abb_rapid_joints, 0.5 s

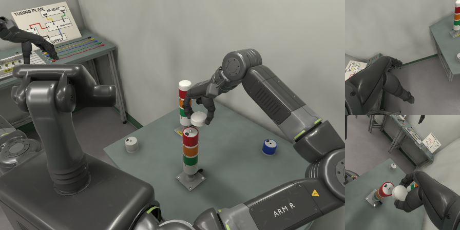R joints 113 45 -75 104 120 -76 -17, 412 -88 270, 0 0 -100, 13 99 0, 43, tips 16 16 124, 24 74 125, 6 75 125, -10 43 55, -22 42 51. L joints 95 83 -27 97 89 -115 11, 337 502 359, 0 0 -100, -100 0 0, 96, tips 15 12 123, 21 -106 124, 4 -106 125, -13 -107 122, -28 -104 102. Torso joints 217. Base. Camera -108 -324 732, 66 42 -62, 50 -86 -5
T_ROB_R: MoveAbsJ [112.8,44.6,-75.0,104.3,120.0,-76.4,-16.7], vmax, fine, tool0;
T_ROB_R: g_MoveTo 43.4;
T_ROB_R: Set_thumb [15.8,16.2,124.2];
T_ROB_R: Set_index [23.9,74.3,125.3];
T_ROB_R: Set_middle [6.3,74.9,125.4];
T_ROB_R: Set_ring [-9.7,43.3,55.4];
T_ROB_R: Set_little [-21.8,41.5,50.7];
T_ROB_L: MoveAbsJ [95.3,83.2,-27.0,96.8,88.6,-115.2,10.9], vmax, fine, tool0;
T_ROB_L: g_MoveTo 96.0;
T_ROB_L: Set_thumb [15.0,12.0,123.1];
T_ROB_L: Set_index [21.1,-105.7,124.2];
T_ROB_L: Set_middle [4.0,-106.2,125.3];
T_ROB_L: Set_ring [-12.5,-106.9,121.5];
T_ROB_L: Set_little [-28.1,-104.4,102.2];
Set_torso [217.3];
Set_base [0.0,0.0,0.0];

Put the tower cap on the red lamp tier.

T_ROB_R: MoveAbsJ [113.0,45.9,-74.6,111.8,119.0,-73.6,-10.9], vmax, fine, tool0;
T_ROB_R: g_MoveTo 28.7;
T_ROB_R: Set_thumb [16.9,28.2,122.3];
T_ROB_R: Set_index [23.4,68.5,124.5];
T_ROB_R: Set_middle [6.3,68.9,124.0];
T_ROB_R: Set_ring [-9.8,43.6,55.3];
T_ROB_R: Set_little [-21.3,41.1,51.0];
T_ROB_L: MoveAbsJ [95.2,83.3,-27.0,96.9,88.6,-115.1,10.9], vmax, fine, tool0;
Set_base [-0.1,0.1,0.0];
